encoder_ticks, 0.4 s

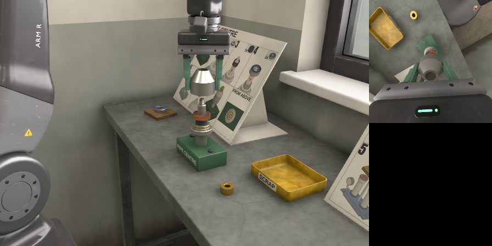R joints -18 23 81 0 75 -33, 518 81 191, 0 0 -100, -78 63 0, 58. Torso joints 380. Base. Camera 28 -523 425, 54 74 -39, 81 -59 0
1843,2313,2974,2048,2906,1673,58,380,0,0,2048

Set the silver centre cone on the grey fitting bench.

1829,2314,2969,2048,2911,1687,47,380,0,0,2048
